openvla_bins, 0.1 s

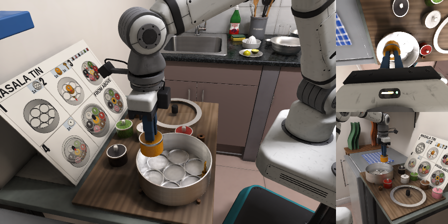R -39 47 507, 3 83 56, 21 -55 81, 12. Camera 490, -3 -83 -56

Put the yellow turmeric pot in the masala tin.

140 128 131 128 128 128 18
